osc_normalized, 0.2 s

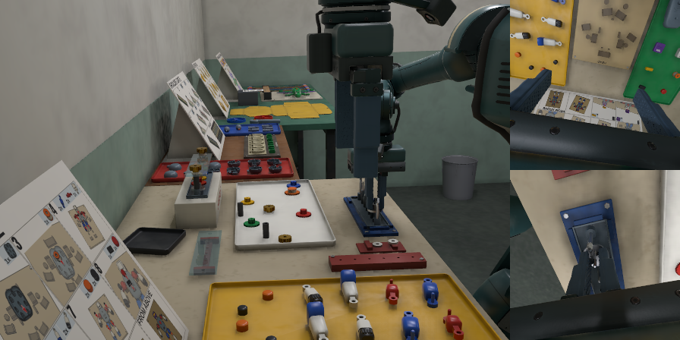R 285 -194 53, 0 0 -100, 100 3 0, 12. L 426 376 305, 0 0 -100, 0 100 0, 110. Base. Camera 514 903 429, 2 -97 -26, -100 -1 -4

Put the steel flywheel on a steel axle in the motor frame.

[0.002, 0.001, -0.032, 0.000, 0.000, 0.000, 1.00, 0.000, 0.000, 0.000, 0.000, 0.000, 0.000, -1.00, 0.000, 0.000, 0.000]
